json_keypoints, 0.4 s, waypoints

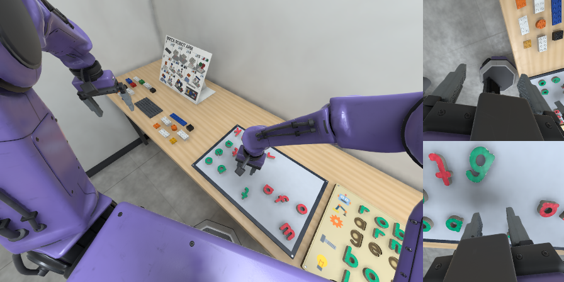R 406 -36 55, 0 -1 -100, -14 -99 1, 45. L 380 460 268, 0 0 -100, 57 -82 0, 94. Base. Camera 120 23 603, 56 18 -81, 31 -95 0
{"right": {"points": [405.9, -33.9, 175.2, 410.2, -3.3, 54.7, 401.3, -67.9, 55.6]}, "left": {"points": [379.6, 460.2, 388.3, 412.1, 413.5, 268.3, 347.5, 507.4, 268.3]}, "base": [0.0, 0.0, 0.000]}

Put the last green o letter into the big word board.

{"right": {"points": [414.9, 109.0, 166.6, 418.0, 141.8, 46.7, 412.5, 76.8, 46.5]}, "left": {"points": [379.6, 460.2, 388.3, 412.1, 413.4, 268.4, 347.5, 507.3, 268.3]}}
